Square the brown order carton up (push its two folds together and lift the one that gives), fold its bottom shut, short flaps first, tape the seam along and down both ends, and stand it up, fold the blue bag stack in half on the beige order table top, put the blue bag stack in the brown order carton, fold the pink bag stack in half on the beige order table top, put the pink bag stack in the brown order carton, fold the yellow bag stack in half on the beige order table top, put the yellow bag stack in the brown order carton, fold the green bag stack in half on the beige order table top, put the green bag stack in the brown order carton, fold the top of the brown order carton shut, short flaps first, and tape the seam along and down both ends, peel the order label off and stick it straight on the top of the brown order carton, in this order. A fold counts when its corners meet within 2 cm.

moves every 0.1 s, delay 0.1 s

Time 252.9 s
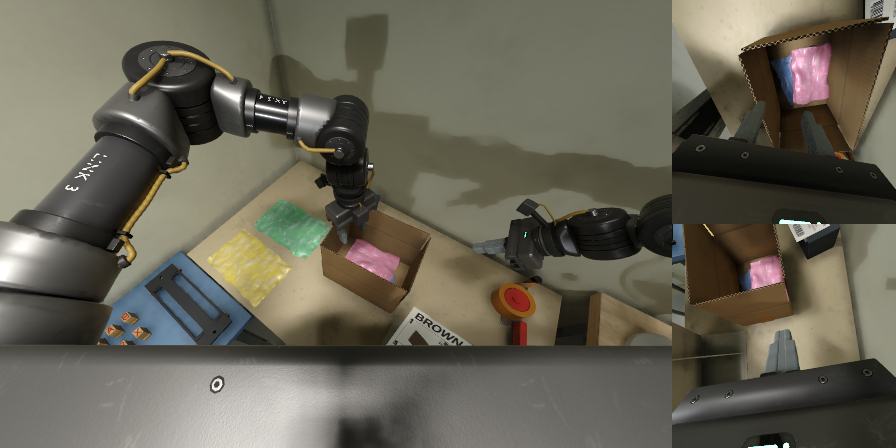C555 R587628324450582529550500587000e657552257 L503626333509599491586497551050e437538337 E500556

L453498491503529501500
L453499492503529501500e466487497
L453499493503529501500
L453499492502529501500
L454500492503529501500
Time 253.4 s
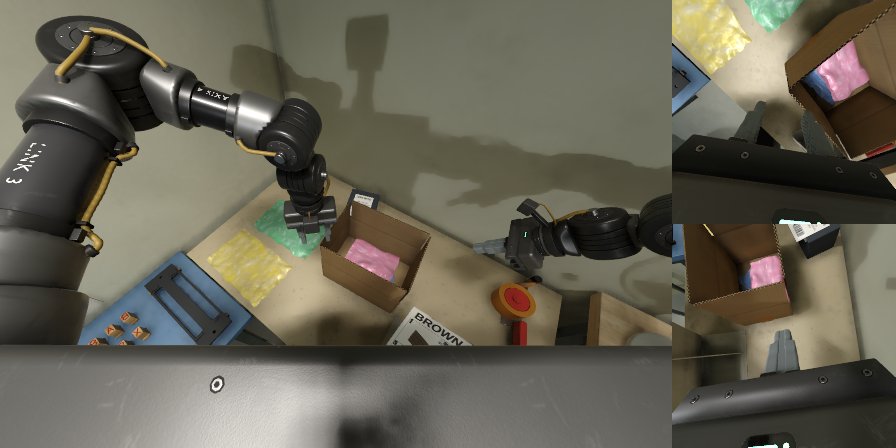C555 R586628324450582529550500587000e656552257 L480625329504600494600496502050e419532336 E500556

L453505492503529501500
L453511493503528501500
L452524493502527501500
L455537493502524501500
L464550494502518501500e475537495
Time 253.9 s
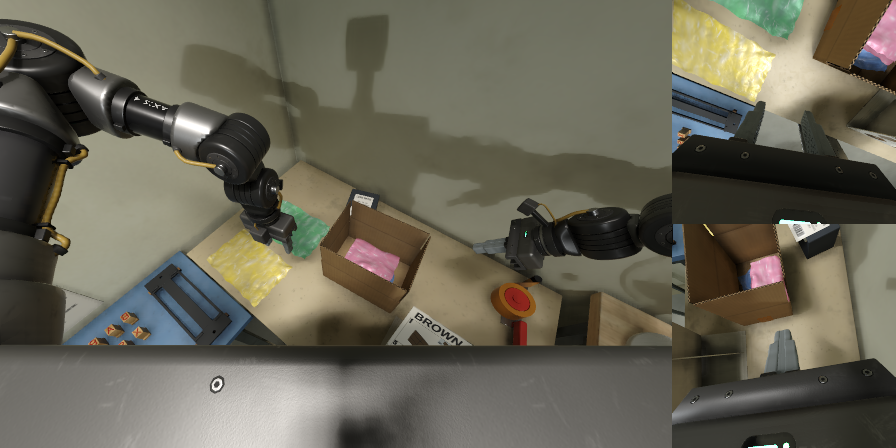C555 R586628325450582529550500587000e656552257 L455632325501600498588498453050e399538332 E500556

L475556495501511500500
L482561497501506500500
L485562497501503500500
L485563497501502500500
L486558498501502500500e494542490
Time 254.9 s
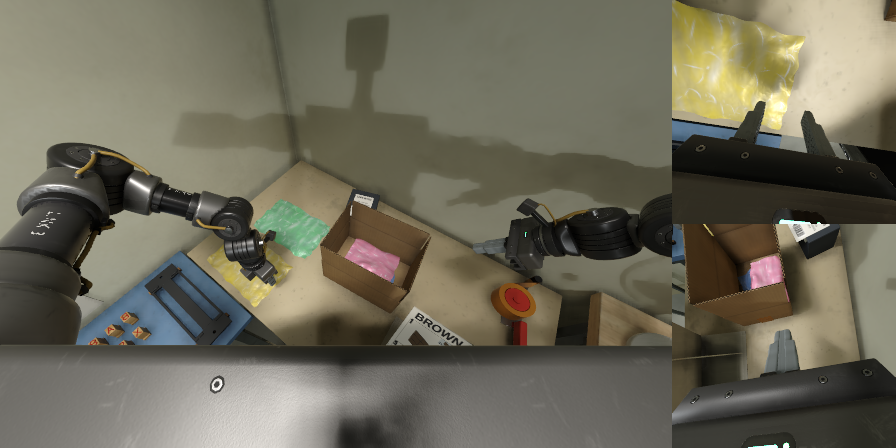C555 R586628325450582529550500587000e656552257 L440675322500600500579500439050e391569326 E500556

hold
L499509502
L498519503
L498525504
L498525504
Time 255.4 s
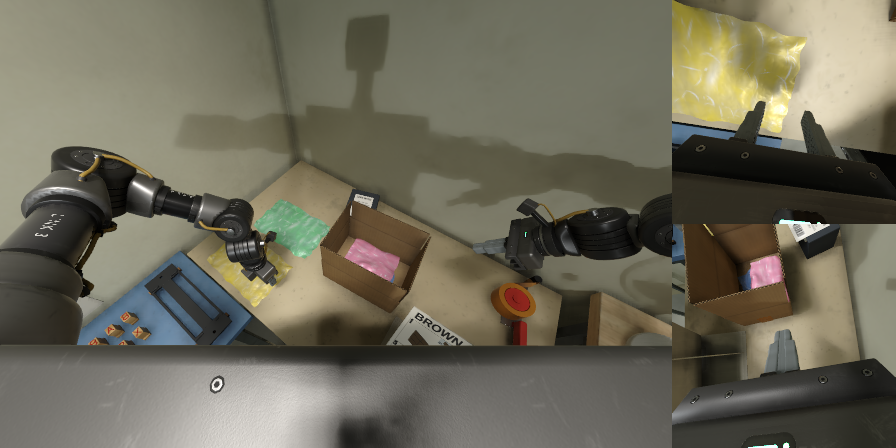C555 R586628325450582529550500587000e656552257 L440680323500600500579500439050e391574325 E500556

L499526503
L499528501
L500524499
L500516499
L500508500
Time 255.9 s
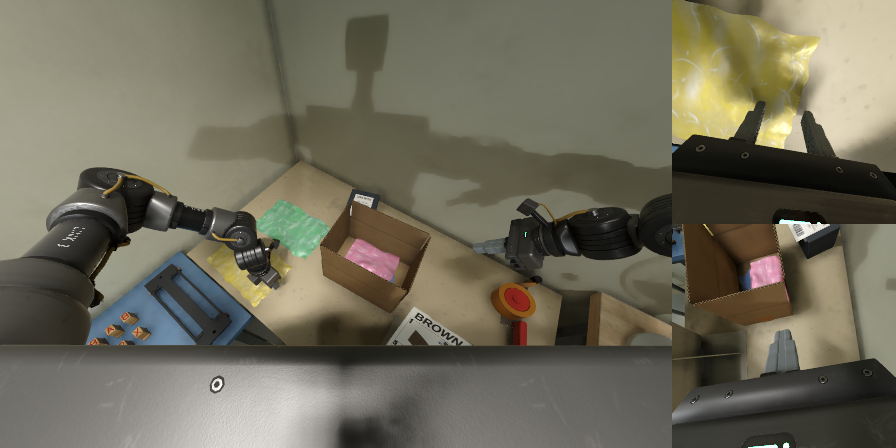C555 R586628324450582529550500587000e656552257 L440693324500600500579500439050e393582323 E500556

hold
hold
L500500500500500500460
L500500500500500500460
L500501500500500500460
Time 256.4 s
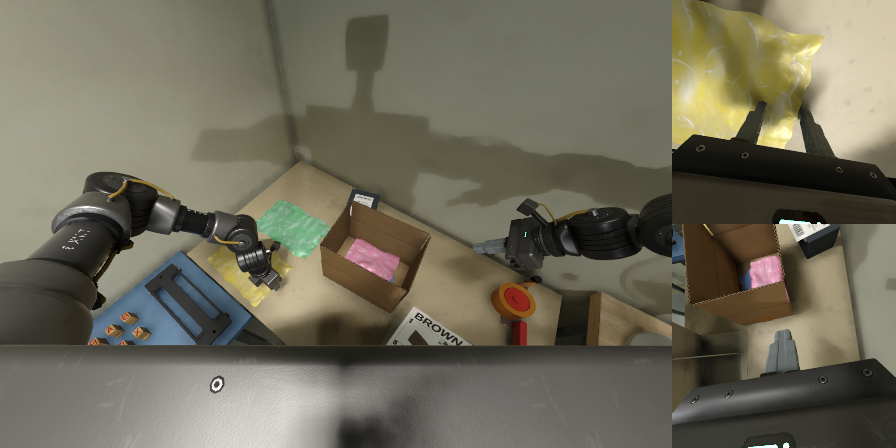C555 R586628325450582529550500587000e656552257 L440694324499600500579501439033e394583323 E500556

L500501500500500499490
L500500500500500499491
L500500500500500500495
L500501500500500500493
L500501500
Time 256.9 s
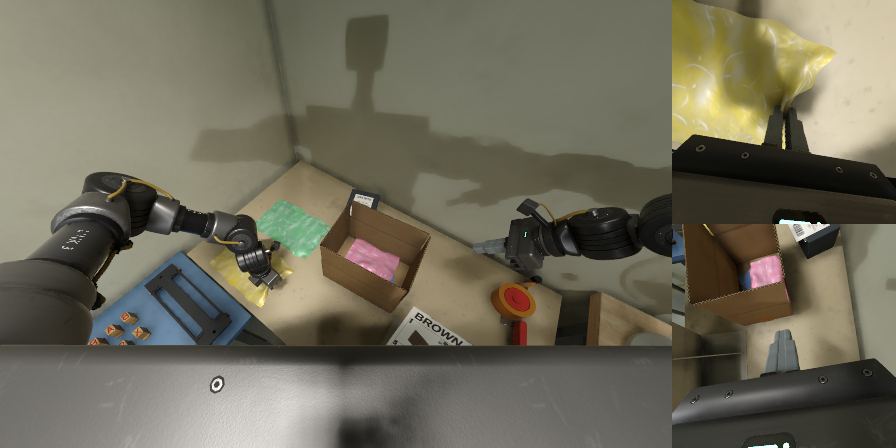C555 R586628325450582529550500587000e656552257 L440694324500600500579500439006e393583323 E500556

L502499498
L513495490
L523489482e517499508
L515483488
L497478503499500499500
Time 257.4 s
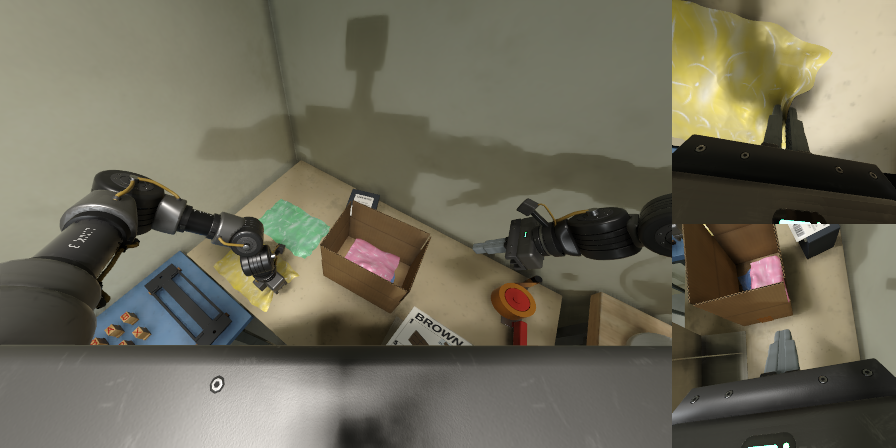C555 R586628324450582529550500587000e656552257 L446690319500600500579500439007e397582325 E500556

L483476513497500497500
L475475518496500496500
L473474520496500495500
L474474520496500495500
L475474520496500495500
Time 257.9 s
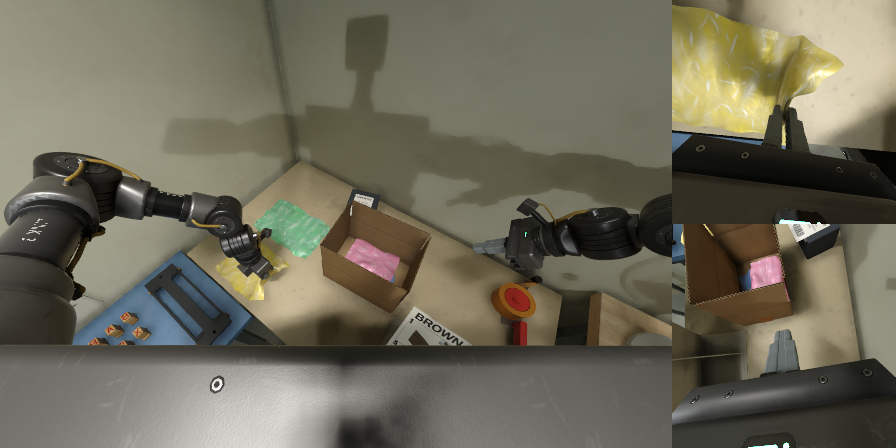C555 R587628324450582529550500587000e657552257 L435677328507600495579491439007e383569322 E500556

L477475518496500496500
L485484512497500497500
L494494505
hold
hold
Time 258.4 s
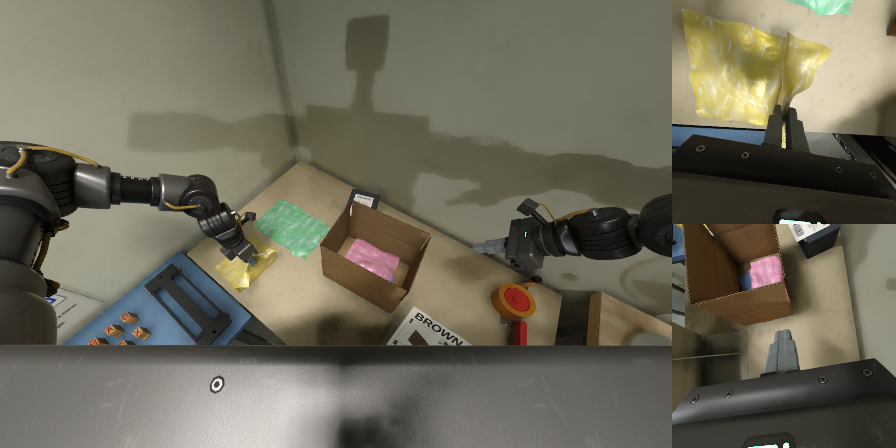C555 R587628324450582529550500587000e656552257 L428670333512599491578485439007e377563319 E500556

hold
hold
L500500499
hold
hold
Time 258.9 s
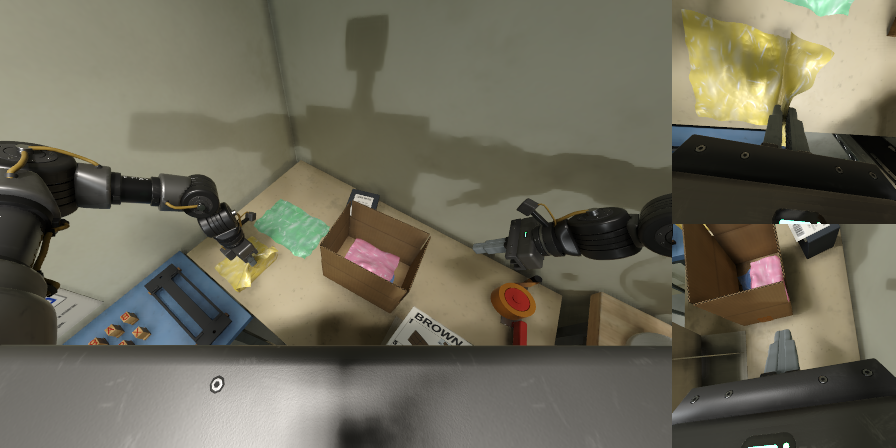C555 R587628324450582529550500587000e656552257 L428670333511599491578485439007e377563319 E500556

hold
L489505509497499496500
L476511519494499492500
L469515524493498490500
L469516524493498490500
L474517520494499491500
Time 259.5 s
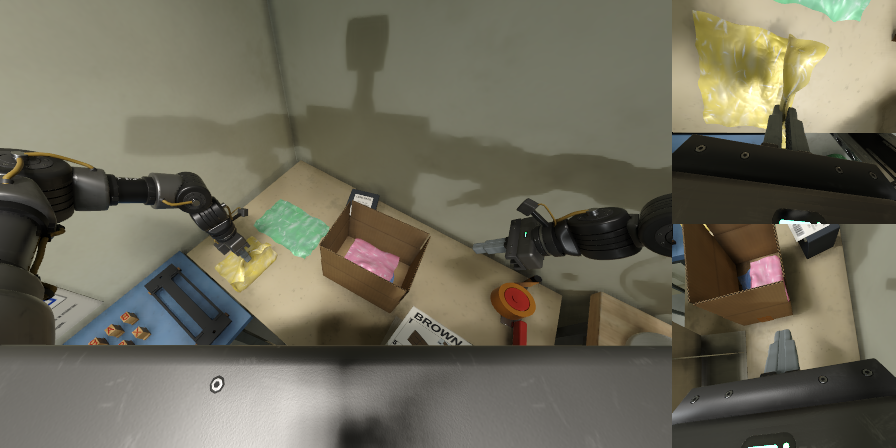C555 R587628325450582529550500587000e656552257 L419675340522596483577472443007e374566317 E500556

L479518517495500492500
L483520513495500494500
L484522512496500495500
L485523511496500495500
L485521510496500495523
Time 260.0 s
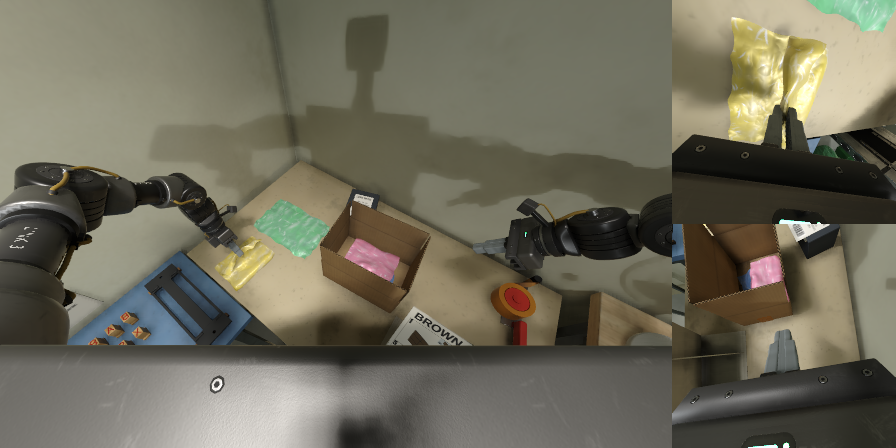C555 R586628325450582529550500587000e656552257 L409685348534591475573458446007e384577320 E500556

L491513507
L496505503500500499500
hold
L498497501
L493484506501499501500
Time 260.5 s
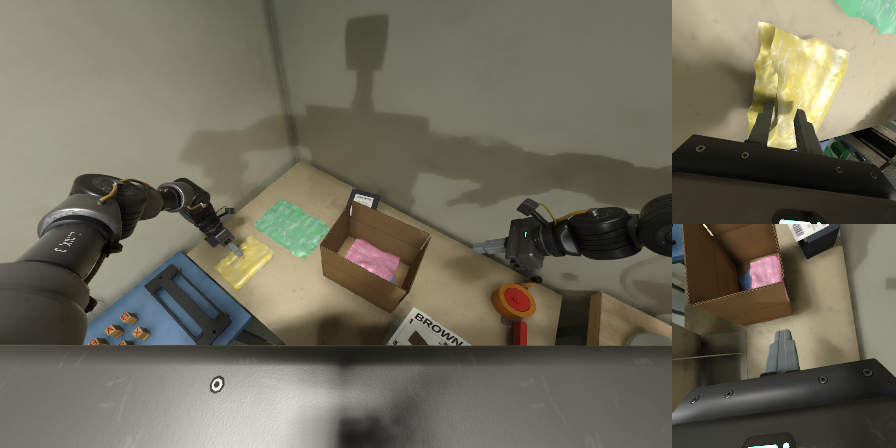C555 R586628325450582529550500587000e656552257 L406689350538588472571453447030e389582321 E500556

L489471509502499503540
L495467503504500507540
L506471494507501510540
L515477488509500512540
L518483486510500513530e478483488
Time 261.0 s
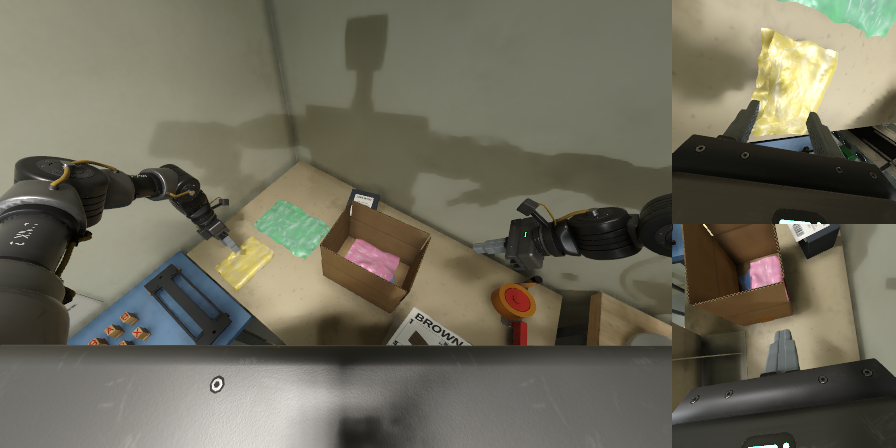C555 R586628324450582529550500587000e656552257 L405676350528594479575465444070e376567318 E500556

L521491484510500513500
L523496483510500513500
L525501482510500513500
L525502483509500512500
L516502488506500508500
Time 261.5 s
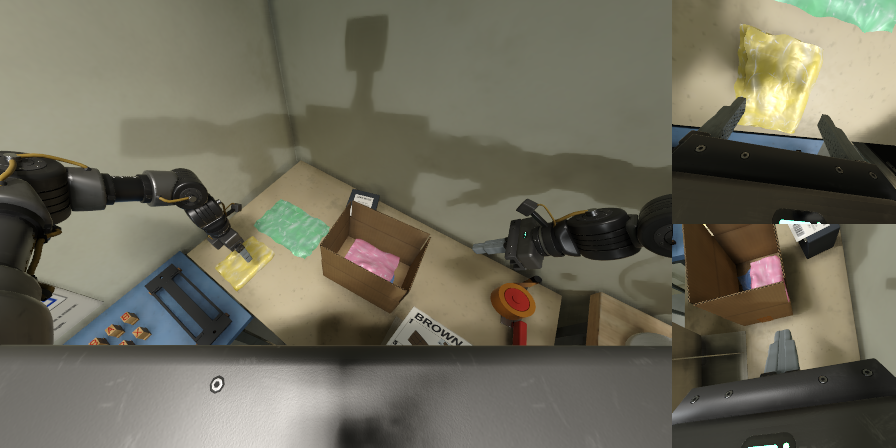C555 R587628324450582529550500587000e656552257 L416673342505600497580494441100e375565317 E500556

hold
hold
L499501500
hold
hold
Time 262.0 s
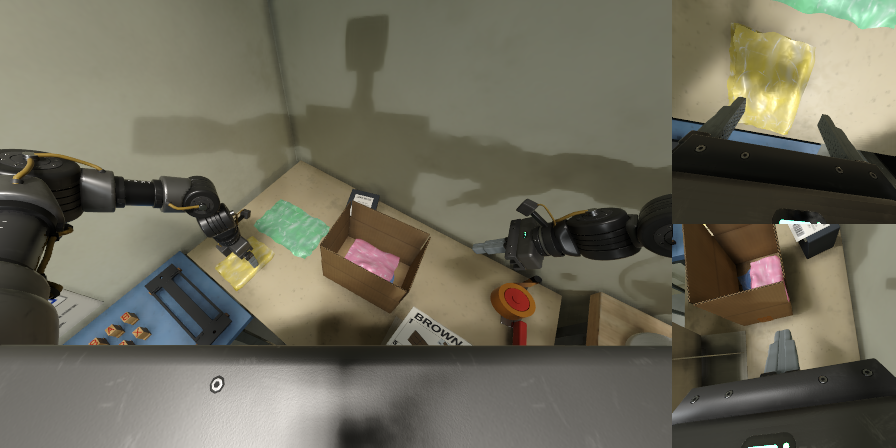C555 R587628324450582529550500587000e656552257 L419674340500600501581500441100e377566318 E500556

L500509498499501500500
L500519497499502500500
L500525497500502500500
L499526498501502500500
L499529498
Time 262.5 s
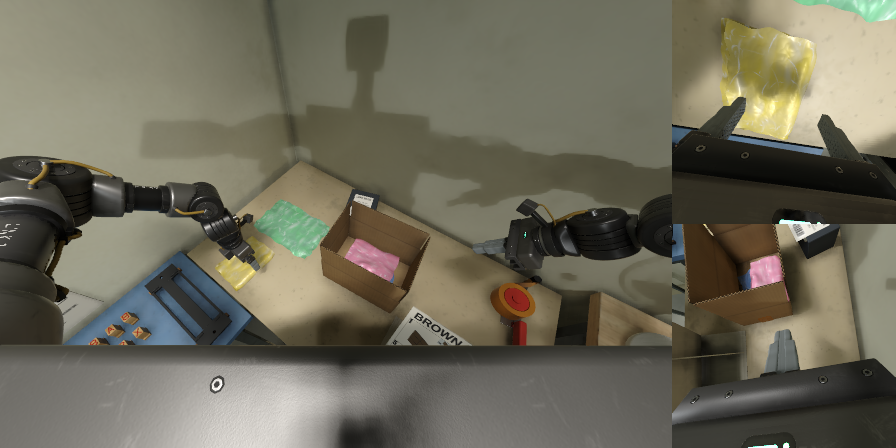C555 R586628324450582529550500587000e656552257 L419681339500600500579500439100e378572318 E500556

L500530498
L501525500500500500500
L500518500500500500460
L500509500500500500460
L500503499500500500460
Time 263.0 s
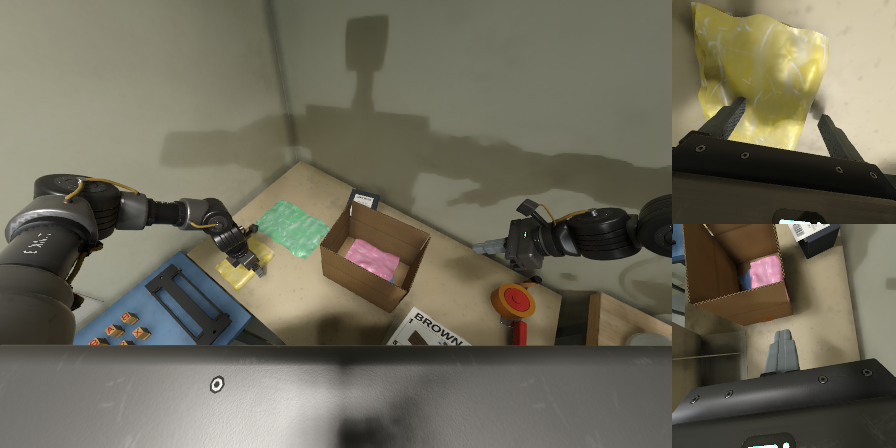C555 R586628324450582529550500587000e656552257 L419693339500600500579500438087e382579318 E500556

L500502499500500499460
L500502499500500499490
L500502499499500499490
L501502499499500500490
L500502499499500500490
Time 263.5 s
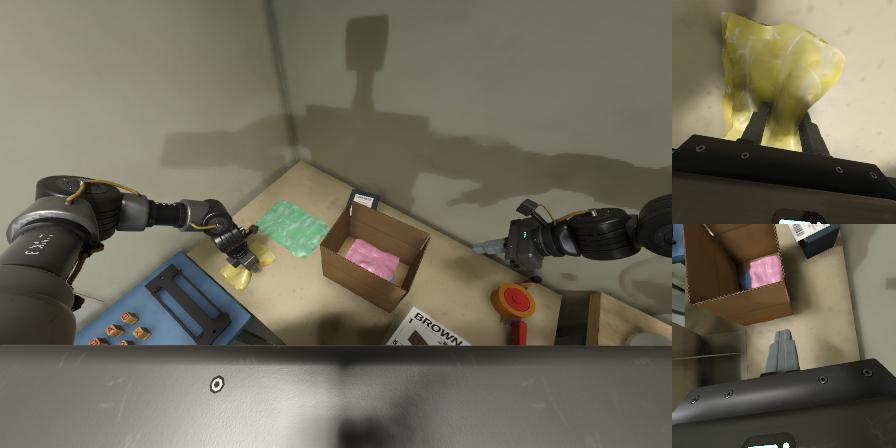C555 R586628325450582529550500587000e656552257 L419693339500600500579500438051e382579318 E500556

L500502499500500499490
L500502499500500499490
L499502499499500500490
L499502499499500500490
L500502499499500499490
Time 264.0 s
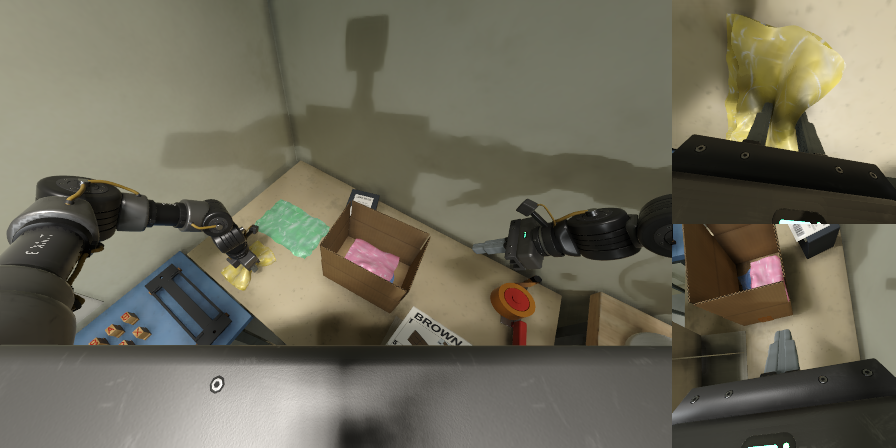C555 R586628325450582529550500587000e656552257 L419693339499600500579501438024e382579318 E500556

L500502499500500499490
L500502500500500500490
L500502500500500500490
hold
hold
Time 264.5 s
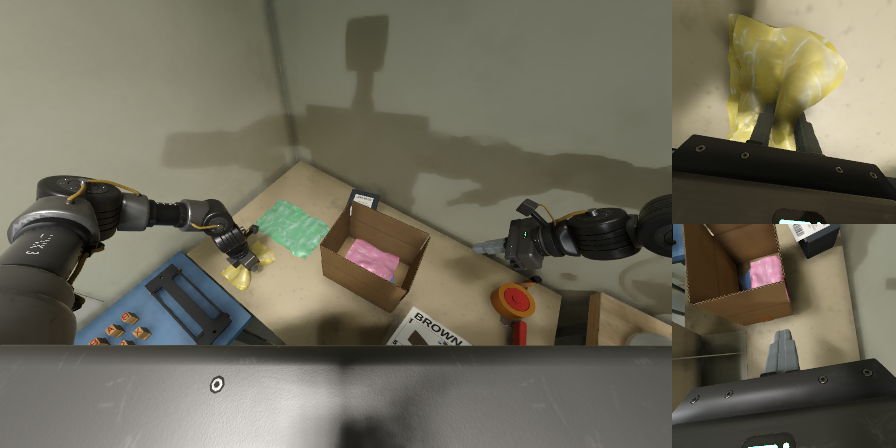C555 R586628325450582529550500587000e656552257 L419693339499600501579501439028e382579318 E500556

hold
L500502499499500499491
L500502499499500499491
L500502499499500500492
L500498499500500500492
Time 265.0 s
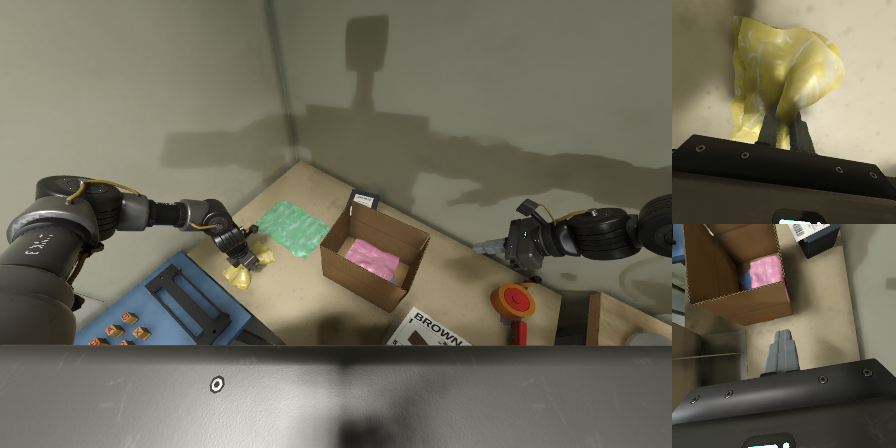C555 R586628325450582529550500587000e656552257 L419693339500600500579500439016e382579318 E500556

L499475500500499500492e493481503
L500450502499498500500e486464503
L509435502499492499500e489457505
L521435499498486499500
L531439498497481500500
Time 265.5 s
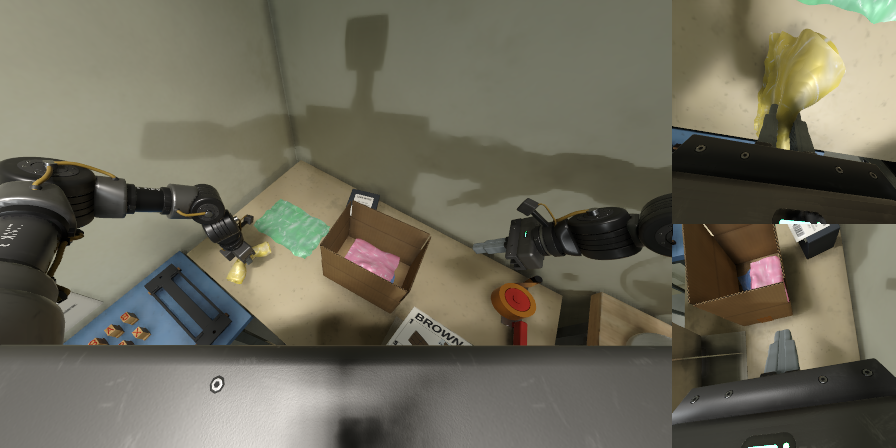C555 R587628324450582529550500587000e657552257 L421674339501600500583499444015e378564319 E500556

L537441499496478500500
L539442498496477500500
L539442497497477500500
L539443497497476500500e525460515
L540443497497476500500e529453514
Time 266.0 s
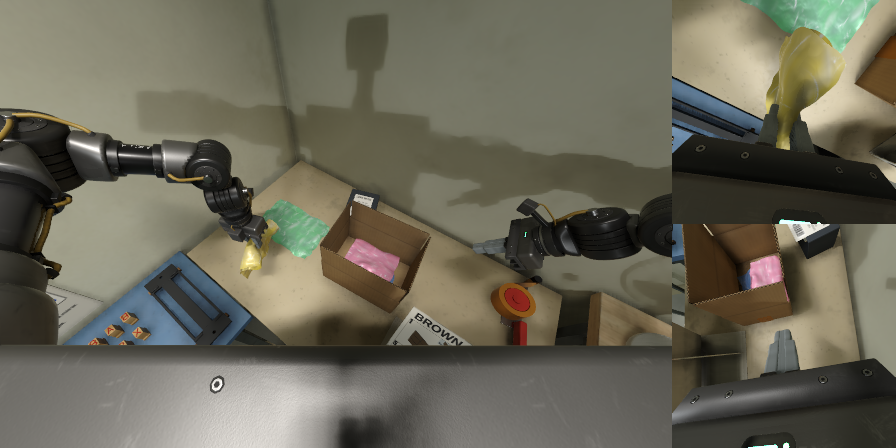C555 R586628324450582529550500587000e656552257 L440644338502600496598497480015e387548327 E500556

L542446497497476499500e533453511
L546449497497475499500e535453508
L552455497496474499500e540464509
L557462496496474499500e543475509
L562471495497474499500
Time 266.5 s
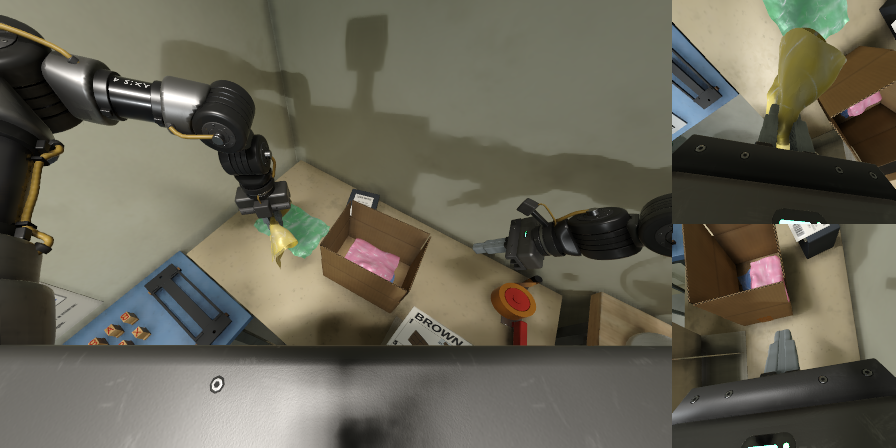C555 R586628325450582529550500587000e656552257 L463619337506600492597496524015e406528332 E500556

L564480495497474499500
L567488495497474499500
L568495495497475499500
L568499495498476499500
L569500494498475499500e560505499
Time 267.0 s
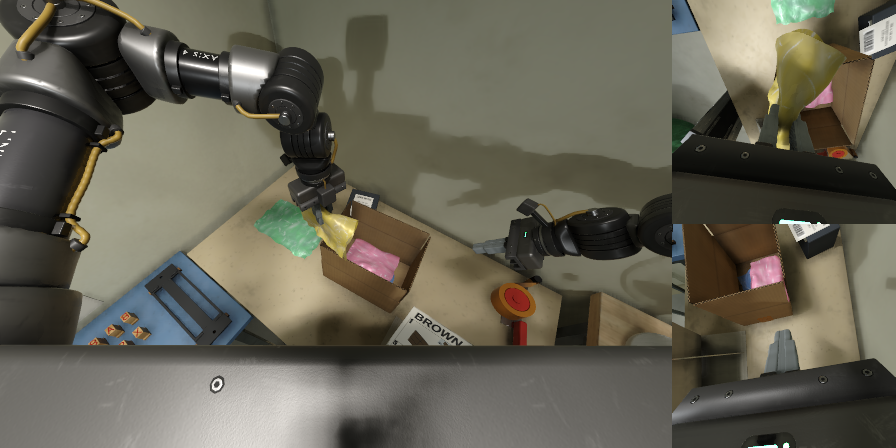C555 R586628324450582529550500587000e656552257 L497611335511599490577498564015e434528336 E500556

L568500494498475499500
L563500495498477499500
L541500497499485499500
L516500499
hold
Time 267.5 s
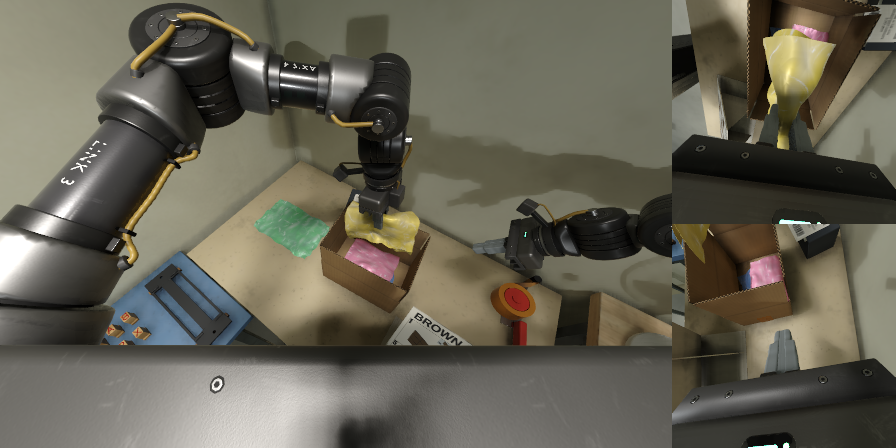C555 R586628325450582529550500587000e655552257 L525611332514599491550500587014e455530334 E500556

hold
L497499501
hold
L501499501
L500499501
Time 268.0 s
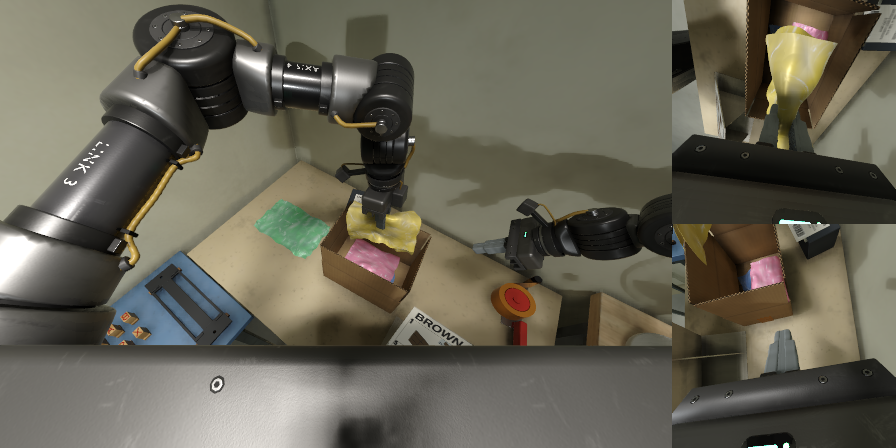C555 R587628324450582529550500587000e656552257 L525611333515599491550500586014e455530334 E500556

hold
hold
hold
hold
hold
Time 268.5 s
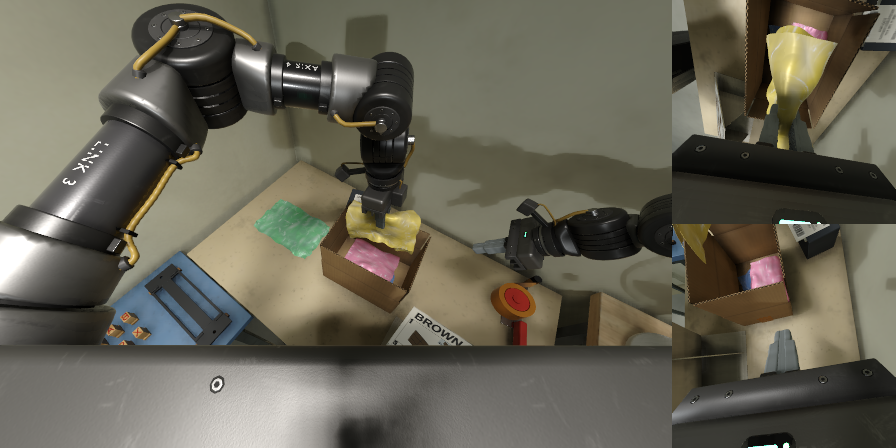C555 R587628324450582529550500587000e656552257 L525611333515599492550500586014e455530334 E500556

L500522500
L499545500
L499557500
L499556500
L500555499
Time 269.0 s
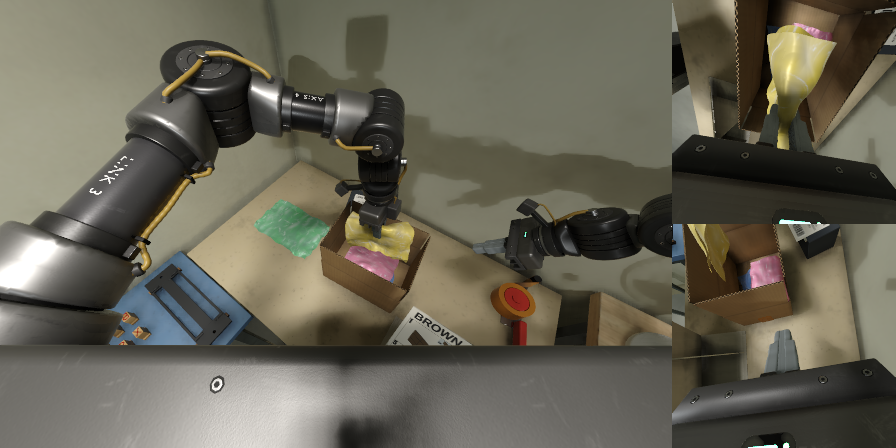C555 R586628324450582529550500587000e656552257 L525628333515599491550500586014e457544335 E500556

L500556498e505538498
L500556499e505536496
L499554500e506535495
L500550502
L502544504
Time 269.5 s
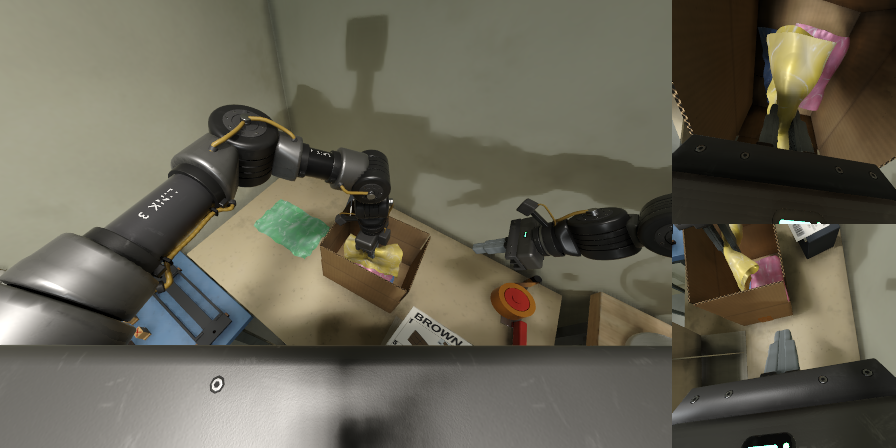C555 R586628325450582529550500587000e656552257 L525657333515599491550500586014e460563333 E500556

L504538507
L505533508
L505529508
L504528508
L503518505
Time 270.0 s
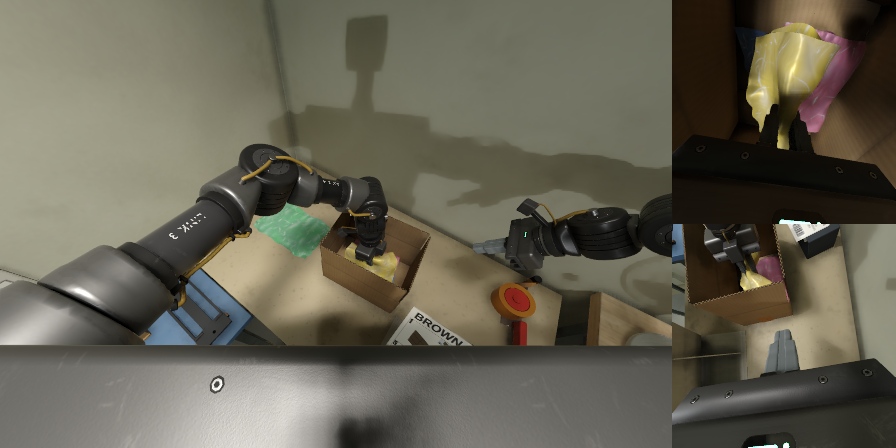C555 R586628325450582529550500587000e656552257 L527675336515599491550500586014e467576328 E500556

hold
L500500500
hold
hold
L500500500500500500531
